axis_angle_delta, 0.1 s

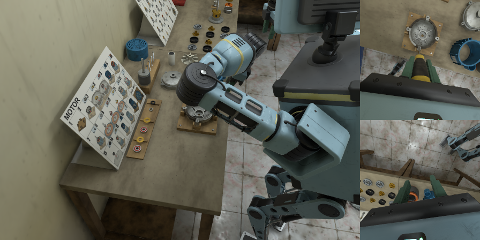R 394 -352 232, 0 0 -100, -76 64 0, 50. L 381 61 193, 27 15 -95, 48 -88 0, 29. Base. Camera 51 856 927, 38 -55 -74, -82 -58 1

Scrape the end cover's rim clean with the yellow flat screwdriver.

right position: 0.1 0.0 -0.1; rotation: -0.07 1.00 0.00 0.2
left position: 1.4 -1.5 -1.0; rotation: -0.02 -0.08 1.00 3.3; gripper: 0.0
base: 0.0 0.0 0.0
